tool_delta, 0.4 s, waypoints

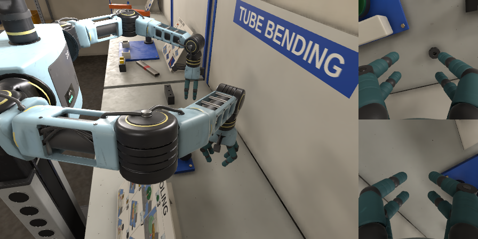R 133 523 477, 0 100 0, -94 0 34, 32, tips 18 -24 131, 19 24 131, -19 24 131, -19 -24 131. L 61 515 860, -2 100 -1, 11 1 99, 59, tips 18 38 131, 19 -37 131, -19 -37 131, -19 38 131. Base. Camera 685, 1 62 79, 100 -2 0

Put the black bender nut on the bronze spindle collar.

R500500500500500500501t500500500i500500500m500500500r500500500 L466557602499498465501t500500500i500499500m500499500r500501500 B500500500
